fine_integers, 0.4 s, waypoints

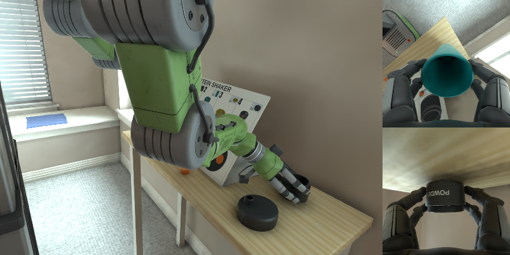R 551 -137 39, 65 -44 -62, 56 83 0, 69, tips 18 -44 147, 18 41 147, -18 40 147, -18 -43 147. L 430 500 197, -1 0 -100, 61 79 0, 74, tips 19 47 147, 18 -43 147, -18 -43 147, -18 47 147. Base. Camera -41 -446 420, 55 76 -35, 82 -57 5
55138,-13707,3897,6594,21561,-3220,6880,1847,-4411,14682,1842,4069,14652,-1842,4040,14666,-1842,-4303,14653,43007,49984,19681,-10182,-29649,-4,7440,1874,4716,14686,1842,-4323,14658,-1842,-4347,14655,-1842,4720,14657,0,0,0

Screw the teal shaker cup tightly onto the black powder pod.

55048,-13907,3863,6821,21493,-3338,5428,1843,-3166,14567,1842,1676,14204,-1842,1732,14263,-1842,-1626,14167,43654,49987,20739,-10200,-29659,-5,5974,1844,3571,14694,1842,-2012,14349,-1842,-2042,14347,-1842,1994,14322,11,-44,-4
